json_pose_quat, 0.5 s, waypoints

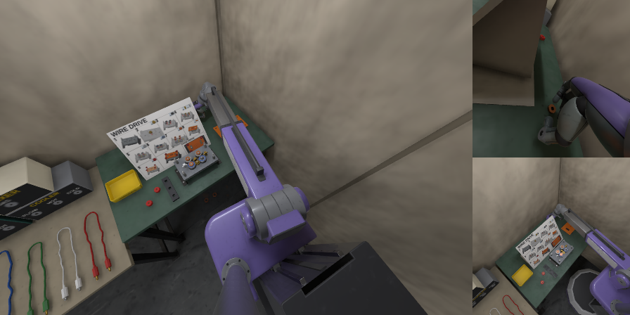R 807 20 48, -1 0 -100, 40 92 -1, 15, tips 17 24 104, 17 72 105, 6 36 86, -9 31 78, -18 32 70. Base. Camera 16 140 826, 45 -23 -86, -46 -89 0
{"arm": {"position": [0.807, 0.020, 0.048], "rotation": [0.004, -0.204, -0.979, 0.003], "gripper": 0.015, "thumb": [0.017, 0.024, 0.104], "index": [0.017, 0.072, 0.105], "middle": [0.006, 0.036, 0.086], "ring": [-0.009, 0.031, 0.078], "little": [-0.018, 0.032, 0.070]}, "base": [0.000, 0.000, 0.000]}

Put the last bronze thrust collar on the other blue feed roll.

{"arm": {"position": [0.846, 0.045, 0.017], "rotation": [-0.001, -0.185, -0.983, 0.000], "thumb": [0.018, 0.024, 0.104], "index": [0.018, 0.072, 0.106], "middle": [0.006, 0.036, 0.087]}, "base": [0.000, -0.001, 0.000]}
